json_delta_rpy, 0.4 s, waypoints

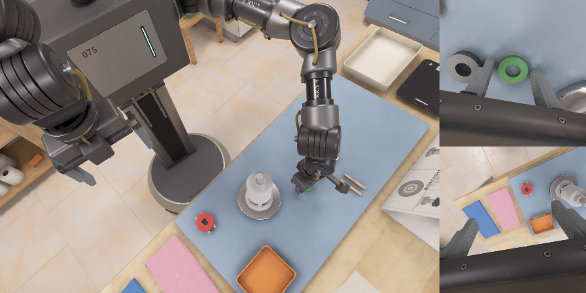R 441 -124 430, 0 0 -100, 0 100 0, 110. L 617 254 27, 0 0 -100, 0 -100 0, 54. Base. Camera 737 -41 840, -44 17 -88, 57 81 -12

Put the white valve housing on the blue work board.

{"right": {"position": {"x": 0.0, "y": -0.1, "z": 0.0}}, "left": {"position": {"x": -3.3, "y": -2.8, "z": 121.2}, "rotation": {"roll": 0.0, "pitch": -0.1, "yaw": 0.0}}}
